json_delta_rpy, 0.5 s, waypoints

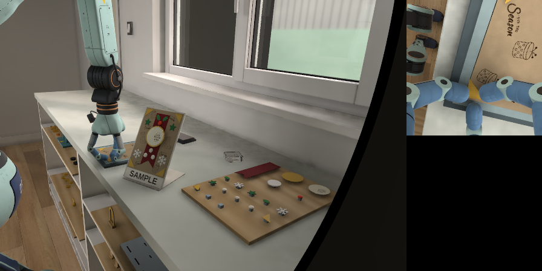R 305 99 13, 0 0 -100, 98 -20 0, 14, tips 0 -15 133, 13 7 133, -13 8 133. Base. Camera 60 -740 373, 55 78 -31, 83 -56 4

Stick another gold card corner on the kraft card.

{"arm": {"position": {"x": -0.1, "y": 0.0, "z": 0.0}, "grip": 0.00, "thumb": {"thumb_x": 0.0, "thumb_y": 8.6, "thumb_z": 0.0}, "index": {"index_x": -9.1, "index_y": -5.2, "index_z": 0.1}, "middle": {"middle_x": 8.7, "middle_y": -5.0, "middle_z": 0.1}}, "base": {"forward": 0.0, "left": 0.2, "turn_left": 0.0}}
